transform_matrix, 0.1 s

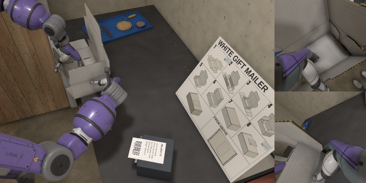R 529 47 880, -31 86 -39, 89 12 -44, 50, tips 12 6 125, 15 98 125, 6 44 66, -10 41 58. L 442 204 863, -48 4 -88, -87 16 48, 96, tips 14 4 124, 21 -111 122, 5 -104 125, -11 -111 120. Base. Camera 242 -648 1615, 38 56 -74, 82 -57 0
right matrix: 0.335 0.888 -0.314 0.529 0.489 0.121 0.864 0.047 0.805 -0.444 -0.393 0.880; gripper: 0.050; thumb: 0.012 0.006 0.125; index: 0.015 0.098 0.125; middle: 0.006 0.044 0.066; ring: -0.010 0.041 0.058
left matrix: -0.154 -0.865 -0.477 0.442 -0.987 0.156 0.036 0.204 0.043 0.476 -0.878 0.863; gripper: 0.096; thumb: 0.014 0.004 0.124; index: 0.021 -0.111 0.122; middle: 0.005 -0.104 0.125; ring: -0.011 -0.111 0.120
base: 0.000 0.000 0.000

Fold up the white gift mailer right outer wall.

right matrix: 0.363 0.870 -0.335 0.528 0.491 0.127 0.862 0.052 0.792 -0.477 -0.381 0.881; gripper: 0.053; thumb: 0.015 0.001 0.125; index: 0.015 0.094 0.126; middle: 0.006 0.044 0.067; ring: -0.010 0.041 0.059
left matrix: -0.152 -0.831 -0.535 0.435 -0.987 0.159 0.034 0.206 0.057 0.534 -0.844 0.847; thumb: 0.015 0.002 0.124; index: 0.021 -0.112 0.122; middle: 0.005 -0.123 0.122; ring: -0.012 -0.117 0.118
